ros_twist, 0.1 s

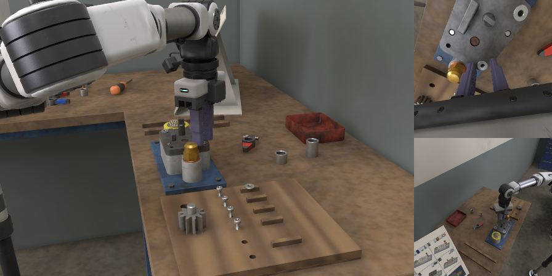R 572 -40 78, 0 0 -100, 70 71 0, 25. Base. Camera 400 -822 383, 21 91 -36, 97 -24 -3

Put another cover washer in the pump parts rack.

twist: {linear: {x: 0.000, y: -0.005, z: -0.006}, angular: {x: 0.00, y: 0.00, z: 0.00}}
gripper: {position: 0.025}
cmd_vel: {linear: {x: 0.000, y: 0.000}, angular: {z: 0.00}}
